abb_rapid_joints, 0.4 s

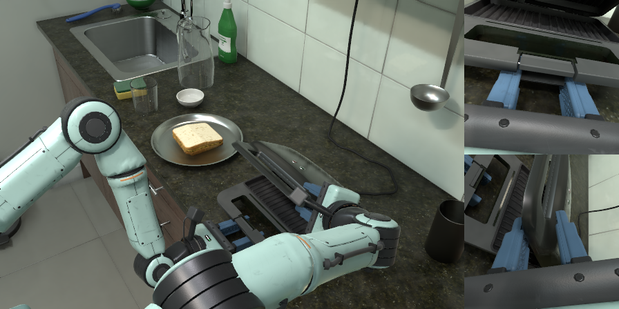R joints -6 43 -6 67 56 59 12, 568 -3 1032, 25 87 -44, 55 25 80, 34. L joints -2 51 4 123 4 -84 156, 512 100 889, 100 -1 -10, -1 -100 0, 45. Torso joints 322. Camera 92 -478 1630, 43 67 -60, 84 -54 1
T_ROB_R: MoveAbsJ [-6.4,43.5,-6.5,67.3,56.2,59.2,12.4], vmax, fine, tool0;
T_ROB_R: g_MoveTo 34.2;
T_ROB_L: MoveAbsJ [-2.3,51.4,3.8,122.8,4.3,-84.2,156.4], vmax, fine, tool0;
T_ROB_L: g_MoveTo 45.2;
Set_torso [322.2];

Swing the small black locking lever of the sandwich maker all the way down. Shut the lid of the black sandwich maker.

T_ROB_R: MoveAbsJ [-8.0,43.8,-7.5,69.6,47.0,59.8,-1.2], vmax, fine, tool0;
T_ROB_R: g_MoveTo 34.0;
T_ROB_L: MoveAbsJ [-2.2,51.3,3.7,122.6,4.5,-83.7,156.4], vmax, fine, tool0;
T_ROB_L: g_MoveTo 44.0;
